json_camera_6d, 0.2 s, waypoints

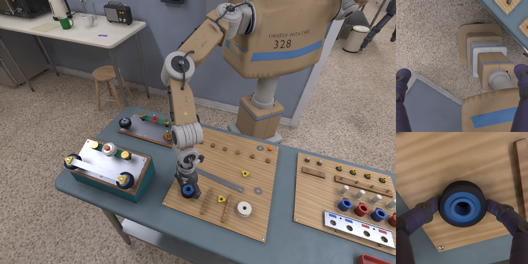R -38 224 831, 0 70 71, 73 49 -48, 53, tips 0 -34 146, 0 35 147. L 646 -324 761, 0 70 71, -93 26 -26, 126, tips 0 75 146, 0 -74 147. Base. Camera 1653, 0 -70 -71
{"right": {"position": [-0.038, 0.224, 0.831], "rotation": [0.687, -0.517, 0.511, 0.727, 0.488, -0.483], "gripper": 0.053, "thumb": [0.000, -0.034, 0.146], "index": [0.000, 0.035, 0.147]}, "left": {"position": [0.646, -0.324, 0.761], "rotation": [0.372, 0.662, -0.651, -0.928, 0.263, -0.263], "gripper": 0.126, "thumb": [0.000, 0.075, 0.146], "index": [0.000, -0.074, 0.147]}, "base": [0.000, 0.000, 0.000]}

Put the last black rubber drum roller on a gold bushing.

{"right": {"position": [-0.038, 0.224, 0.831], "rotation": [0.687, -0.517, 0.511, 0.727, 0.487, -0.483], "gripper": 0.037, "thumb": [0.000, -0.019, 0.143], "index": [0.000, 0.014, 0.141]}, "left": {"position": [0.646, -0.324, 0.761], "rotation": [0.372, 0.661, -0.651, -0.928, 0.263, -0.263], "gripper": 0.126, "thumb": [0.000, 0.075, 0.146], "index": [0.000, -0.074, 0.147]}, "base": [0.000, 0.000, 0.000]}
